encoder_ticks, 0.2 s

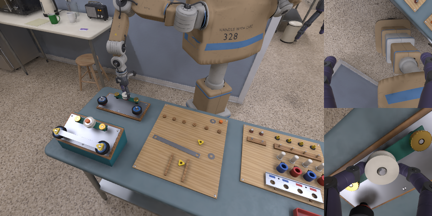R joints 76 136 -134 104 -36 -1 44, -93 -587 942, 0 0 -100, 99 17 0, 42, tips 0 -24 146, 0 35 146. L joints 150 27 -105 114 -82 54 -96, 282 200 1341, 0 0 -100, 0 -100 0, 126, tips 0 75 146, 0 -74 147. Torso joints 668. Base. Camera 753 -684 1653, -65 26 -71, 37 93 0
2910,3593,528,3234,1643,2032,2545,42,0,-24,146,0,35,146,3751,2353,859,3343,1116,2658,956,126,0,75,146,0,-74,147,668,0,0,2048

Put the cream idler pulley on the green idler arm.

2922,3588,513,3227,1649,2027,2542,28,0,-14,143,0,18,143,3751,2353,859,3343,1116,2658,955,126,0,75,146,0,-74,147,668,0,0,2048
